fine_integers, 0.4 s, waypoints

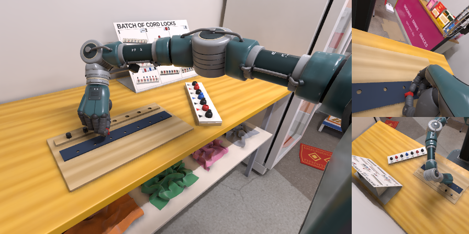R 587 62 20, 0 0 -100, -76 64 0, 1, tips 18 34 106, 18 57 108, 7 44 68, -10 40 61, -21 40 55. Base. Camera 138 249 367, 57 -62 -53, -71 -70 4
58727,6224,2039,13252,-28482,-39,91,1793,3419,10589,1850,5662,10761,675,4360,6828,-974,4021,6065,-2093,3964,5506,0,0,0

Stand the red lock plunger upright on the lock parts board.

58529,5749,4411,13683,-28267,-57,0,1825,3888,10377,1919,5080,10515,675,4362,6482,-968,4113,5737,-2095,4018,5274,13,-1,0
